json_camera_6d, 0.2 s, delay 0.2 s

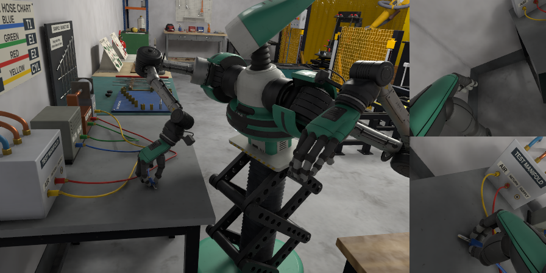R -172 142 972, -8 92 39, -89 11 -44, 10, tips 15 33 125, 24 58 126, 6 59 125, -10 40 60, -21 40 54. L 232 62 648, -5 93 38, 85 -16 51, 96, tips 15 12 123, 21 -106 124, 4 -106 125, -13 -107 122, -28 -104 102. Base. Camera 520, 5 -93 -38
{"right": {"position": [-0.172, 0.142, 0.972], "rotation": [0.442, 0.385, -0.810, -0.894, 0.111, -0.435], "gripper": 0.010, "thumb": [0.015, 0.033, 0.125], "index": [0.024, 0.058, 0.126], "middle": [0.006, 0.059, 0.125], "ring": [-0.010, 0.040, 0.060], "little": [-0.021, 0.040, 0.054]}, "left": {"position": [0.232, 0.062, 0.648], "rotation": [-0.528, -0.345, 0.776, 0.848, -0.157, 0.507], "gripper": 0.096, "thumb": [0.015, 0.012, 0.123], "index": [0.021, -0.106, 0.124], "middle": [0.004, -0.106, 0.125], "ring": [-0.013, -0.107, 0.122], "little": [-0.028, -0.104, 0.102]}, "base": [0.000, 0.000, 0.000]}

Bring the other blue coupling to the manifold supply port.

{"right": {"position": [-0.172, 0.128, 0.968], "rotation": [0.441, 0.386, -0.810, -0.894, 0.108, -0.436], "gripper": 0.000, "thumb": [0.019, 0.065, 0.111], "index": [0.021, 0.042, 0.119], "middle": [0.006, 0.045, 0.118], "ring": [-0.010, 0.041, 0.057], "little": [-0.021, 0.041, 0.051]}, "left": {"position": [0.232, 0.062, 0.647], "rotation": [-0.528, -0.345, 0.776, 0.848, -0.157, 0.507], "gripper": 0.096, "thumb": [0.015, 0.012, 0.123], "index": [0.021, -0.106, 0.124], "middle": [0.004, -0.106, 0.125], "ring": [-0.013, -0.107, 0.122], "little": [-0.028, -0.104, 0.102]}, "base": [0.000, 0.000, 0.000]}
